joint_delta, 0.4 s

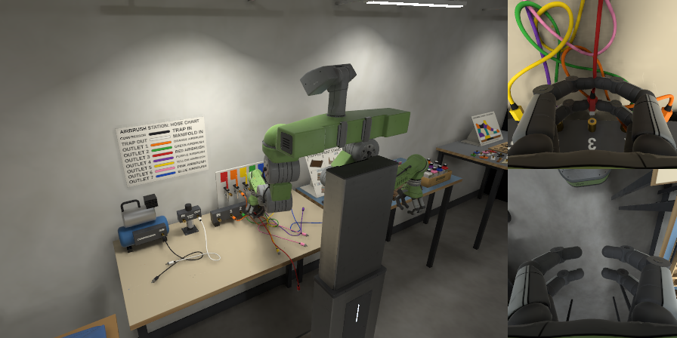R joints 102 -39 82 75 105 165 7, 16 -512 195, 0 0 -100, 100 -8 0, 25, tips 18 -21 131, 18 21 130, -18 21 131, -18 -21 131. L joints -18 18 40 30 33 -106 -38, 574 38 44, 0 0 -100, 0 100 0, 0, tips 19 7 130, 18 -4 130, -18 -12 129, -18 12 130. Torso joints 837. Base. Camera -761 756 982, 81 -43 -39, -48 -88 -3

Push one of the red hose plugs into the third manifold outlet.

R499500500500499500501499t500500500i500501500m500500500r500499500 L503525481485498507494500t500483487i500525480m500525482r500474481
